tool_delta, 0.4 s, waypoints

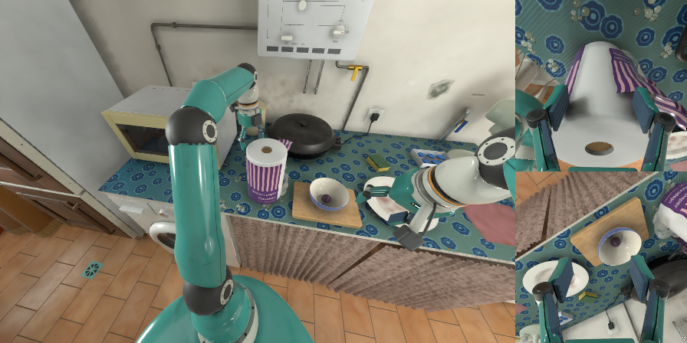R 270 339 207, -4 95 32, -79 -23 57, 67. L -19 407 537, 8 99 -8, 77 -1 64, 74. Camera 627, 0 72 69, 100 0 0

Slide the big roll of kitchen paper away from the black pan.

R494528529479484476455 L476467503495475476500
